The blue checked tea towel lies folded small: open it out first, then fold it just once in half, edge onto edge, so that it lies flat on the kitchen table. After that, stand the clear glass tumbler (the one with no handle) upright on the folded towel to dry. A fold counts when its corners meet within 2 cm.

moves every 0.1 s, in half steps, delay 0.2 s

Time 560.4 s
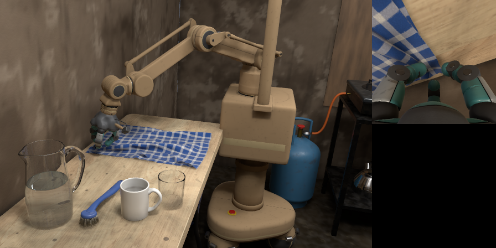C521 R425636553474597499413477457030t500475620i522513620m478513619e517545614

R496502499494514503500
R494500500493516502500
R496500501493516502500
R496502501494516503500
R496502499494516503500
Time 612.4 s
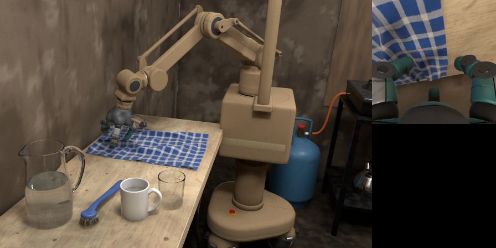C521 R439630553475597504418481446069t500455619i539522619m461523619e524532614

R498500493499510504500
R497498494497510503500
R497498494497510503500
R497500494499510504500
R497500494499510504500
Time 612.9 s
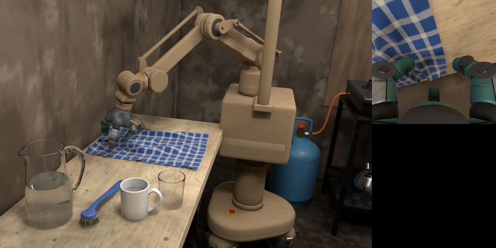C521 R438630551472596505414477454069t500455620i539522619m461522619e524533613

R497500494499510504500
R497500494497508503500
R498500493497508503500
R497500494499510504500
R497500494499510504500
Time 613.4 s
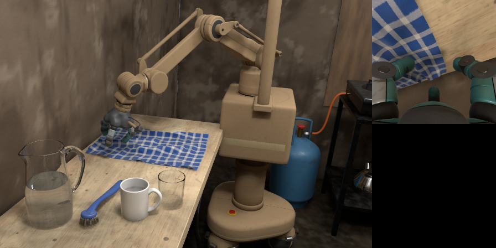C521 R437630549469595506411474462069t500455620i539522619m461523619e525534611

R497500494499510504500
R496500496497510503500
R496500496497510503500
R496502496499508504500
R496502496499508504500
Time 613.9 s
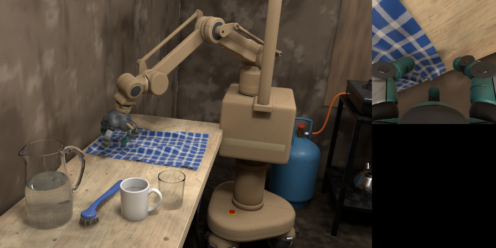C521 R436630548467594507409471469069t500455620i539522619m461523619e525536610

R494502497497508503500
R493504496497506503500
R493504496499506504500
R493504496499506504500
R493504499497506503500
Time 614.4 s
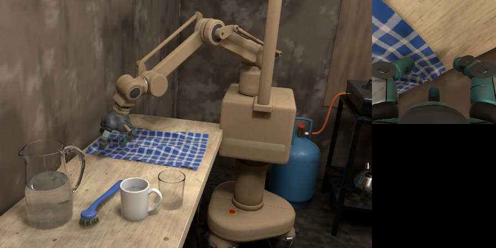C521 R434631547465593508408468477069t500455620i539522619m461523619e524538610

R493504499497506503500
R491504497497508503500
R491504497499508504500
R491504497499506504500
R493504499497506503500
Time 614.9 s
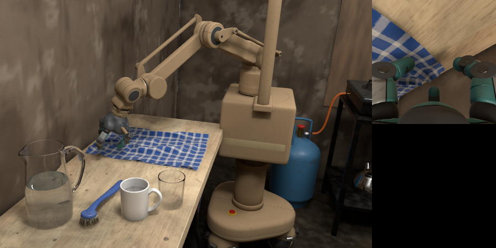C521 R432633546463592508408465483069t500455620i539522619m461523619e524541609

R493504499499506501500
R493504499499508501500
R491506497497506503500
R491506497499506504500
R493504499499506504500
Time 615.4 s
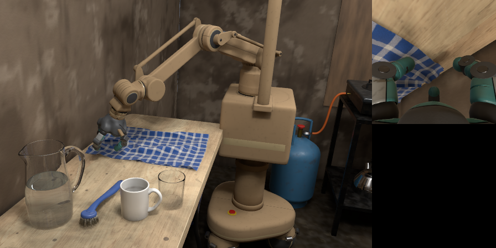C521 R430634545461592510408462490069t500455620i539522619m461523619e523544608

R494504497497506503500
R496502499499504501500
hold
hold
hold
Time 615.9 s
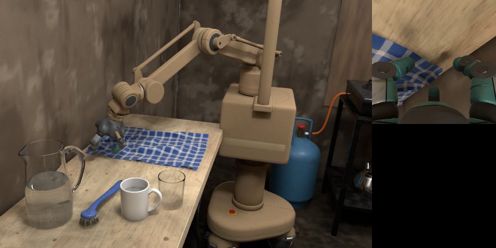C521 R428635545459591510409460494069t500455620i539522619m461523619e522547608

R497500500499504501500
R493504499497506503500
R491506497497506503500
R493504499499506504500
R493504499499508504500
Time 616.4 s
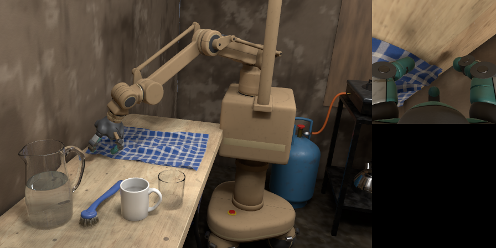C521 R427636544458590510409458497069t500455620i539522619m461523619e522548607

R493504499499506501500
hold
hold
hold
R504478513t500502500i499499500m501499500
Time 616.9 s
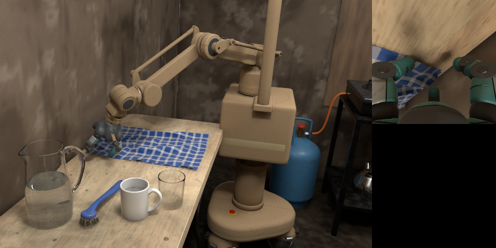C521 R426637544458590511410457502069t500455620i539522619m461523619e522551607

R509458525t500505500i496498500m504498500
R512450537499502501500t500509500i493496500m507496500
R511458544t500511500i491495500m509495500
R505472564497504497500t500512500i490494500m510494500
R504484585494508494500t500512500i490494500m510494500
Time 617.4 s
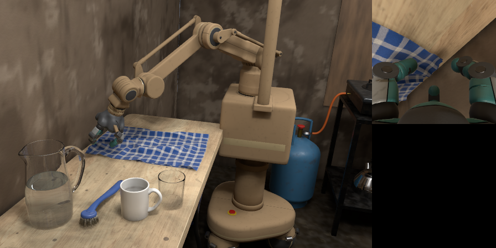C521 R428629551457590511410456503057t500462620i534520619m466520619e523538611

R503494600491510492500t500512500i490494500m510494500
R504498605491510492500t500512500i489494500m510494500
R504500605493510490500t500506500i489494503m511494503
R503500606493510490500t500505499i493496502m507496502
R502500605491510492500i494497501m506496501
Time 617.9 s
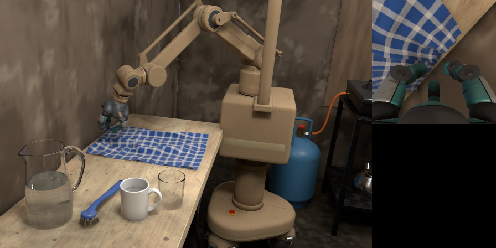C521 R429627576463593508408463512026t500479620i521512622m479512621e522523623

R502500605493510493500i494497498m506497498
R503500603493510493500t500504498i492496495m507496495
R503502598491508492500t500499500i498499500m502499500
R501512582496506493500t500502499i497498498m503498498
R497524564499504496500t500503498i495497497m505497497
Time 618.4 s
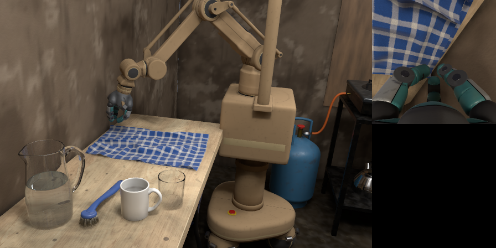C521 R430627603470595503407470523011t500482619i513507621m487508621e521515637

R494536541t500505497i491495494m508495494
R492540531499502499500t500499501i503502501m497502502
R492542526m495503504
R493540521
R496534513
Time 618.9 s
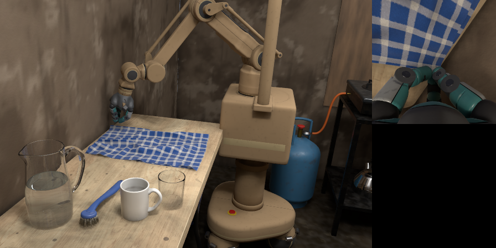C521 R428635614472596502407472525005t500484618i508505619m489507620e517517641

R499526504
R501520501
R501518501
R500510500
R500504500
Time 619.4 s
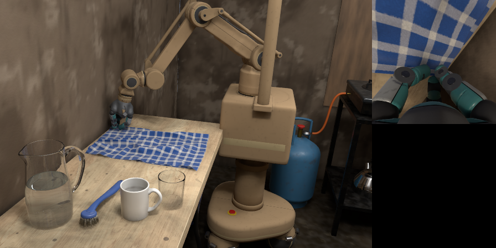C521 R428643616472596503407472525012t500482619i512507621m485509623e513523641

Rt500499501
hold
Rt500498502
R503500506
R504500510t500497502
R507502513
R507502513
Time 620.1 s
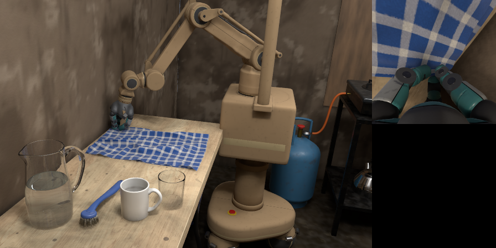C521 R428644616472596503407473525011t500483619i512507621m485509623e513524641

R507502513t500496502
R506502511
R503502508t500495502
hold
Rt500495502
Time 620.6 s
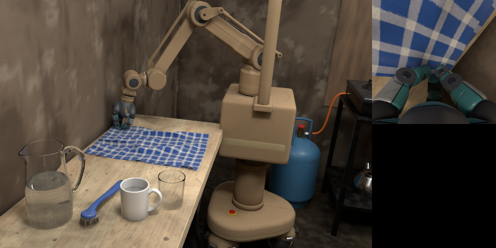C521 R430644619472596502407473525011t500483619i512507621m485509623e513522642

Rt500495502
R500498500t500494502
R503480500t500489502i509505500m494503499
R506462497t500486501i511507500m491505499
R510452493501498501500t500488499i513507498m488507498
R510456487503494500500t500492499i514508499m487507498
R512466470504486499500t500493499i513508499m488507498
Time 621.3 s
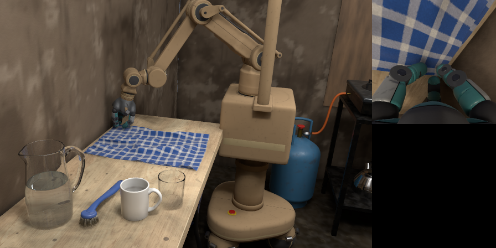C521 R430639619472596503407473525025t500472621i517510621m482510622e516518643

R518474456506478497500t500492500i513507500m488507499
R522480443508472497500t500490500i512507500m488507500
R522482440508470497500t500491500i510506500m490506500
R523484439508470497500
R523484439508470497500
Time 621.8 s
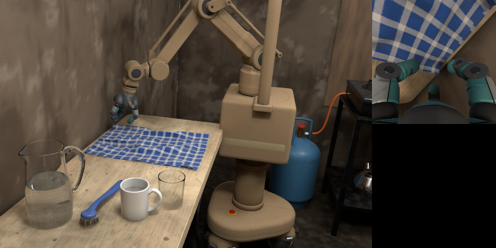C521 R434632611473596503404473510056t500461620i533519620m468519620e520514640

R520486439508470497500
R517488436508470497500
R513492435508470497500
R512496433507470496500
R509498433506470497500
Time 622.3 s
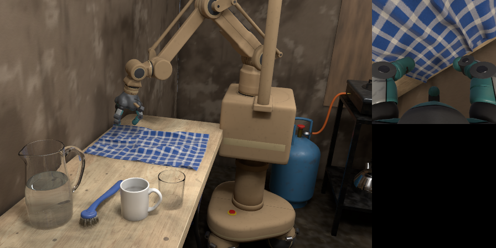C521 R439628594475597504405476482070t500455620i539523620m461523620e524513633

R506500433506468497500
R505502435507470498500
R503502433508470497500
R503502433507470496500
R505502432506470497500
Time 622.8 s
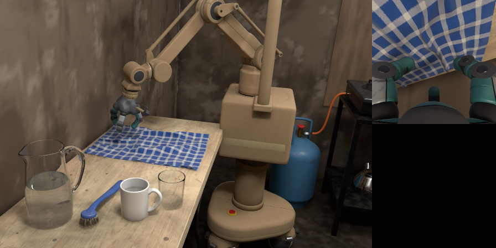C521 R441628575477597504414482452070t500455620i539523620m461523620e525520623

R505500435507470498500
R505500438507472498500
R505502449504476499500
R504502465503484497500
R501500482501490499500
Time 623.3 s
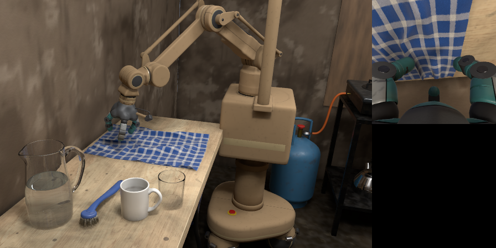C521 R442628558479598505429488430070t500455620i539523620m461523620e525527616

hold
hold
hold
R528490488500502497500t500497500i503502500m497502500
R556484477498502493500t500493500i506503500m494503500
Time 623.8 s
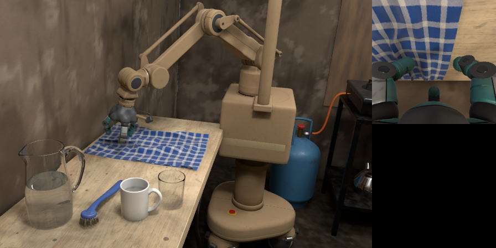C521 R442628555479598504434489426070t500455620i539523620m461523620e525529615

R579478468498500490500t500490500i509505500m491505500
R587478465497500489500t500489500i510506500m490506500
R590478462497500489500t500488500i511506500m489506500
R591482460497500489500t500489500i510506500m490506500
R589486460497498489500
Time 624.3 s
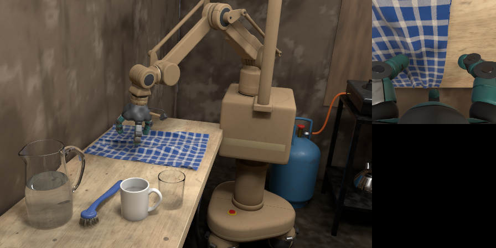C521 R461624546487599503433493426094t500442620i549528620m451528620e533521613

R590490459498498490500
R591494458498498490500
R591498455
R588500455498498493500
R584500459498498493500
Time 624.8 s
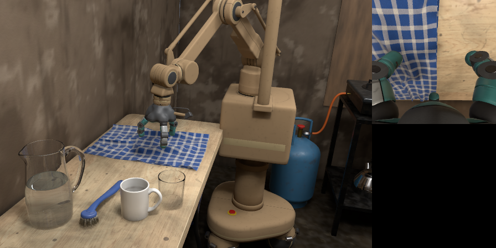C521 R485622535495600501433497426109t500435620i556532620m444532620e542516609

R569498466498500493500
R551498477
R527500487499500496500
hold
hold
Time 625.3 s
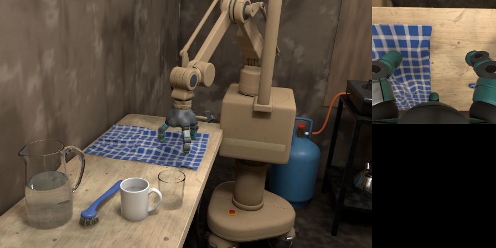C521 R501622527499600500433499426109t500435620i556532620m444532620e548516606

hold
R497494475494498503500
R495490445490498504500
R493486421487498507500
R492484411483500509500
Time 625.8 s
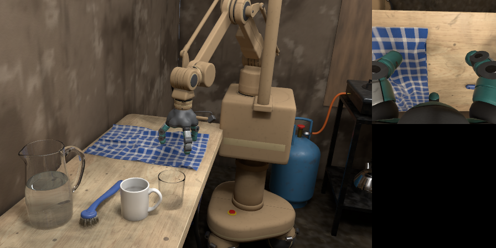C521 R500621522498600496434496425109t500435620i556532620m444532620e548517604

R490482404480500509500
R490482401480498509500
R490482401482498510500
R490484404482498510500
R490484407480500509500
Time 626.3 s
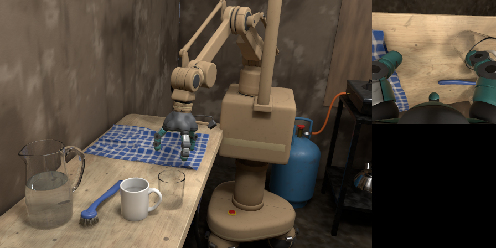C521 R497616497491598482436481426109t500435620i556532620m444532620e549527597

R490484412482500507500
R492486431486498506500
R495490453489498506500
R498494476
R500498492
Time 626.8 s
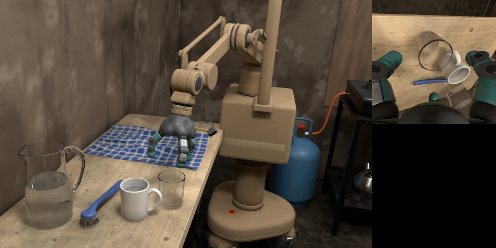C521 R495613478485594470438468429109t500435620i556532620m444532620e549541590

hold
hold
R500520497
R500542494
R500556492499500501500
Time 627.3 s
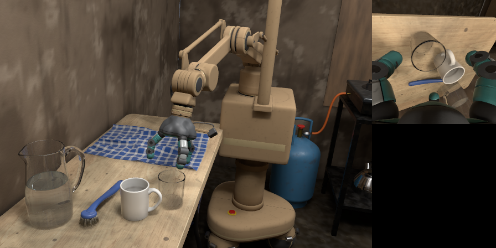C521 R495613477485594469438466429109t500435620i556532620m444532620e549542590

R500556494
R500556494
R500556494
R500548494497500500500
R499538496
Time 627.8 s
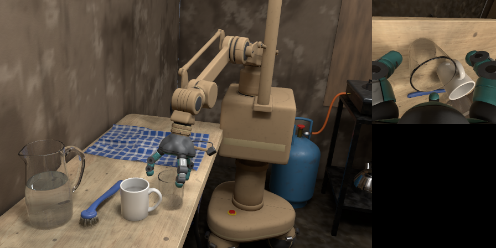C521 R495629474484594468438466429109t500435620i556532620m444532620e548554587

R499520499
hold
hold
hold
Rt500501500m501499500
Rt500505500i497498500m504498500
